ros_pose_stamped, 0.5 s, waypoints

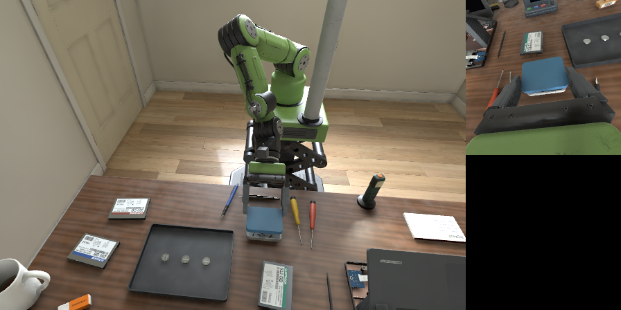R 96 553 51, -1 84 -54, 100 1 0, 89. Camera 133 971 623, 8 -73 -68, -99 -10 -1
pose: {position: {x: 0.0961, y: 0.5531, z: 0.0508}, orientation: {x: -0.617, y: -0.626, z: -0.336, w: 0.339}}
gripper: {position: 0.0892}

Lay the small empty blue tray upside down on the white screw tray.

pose: {position: {x: 0.0942, y: 0.5550, z: 0.0315}, orientation: {x: -0.617, y: -0.626, z: -0.336, w: 0.339}}
gripper: {position: 0.0810}
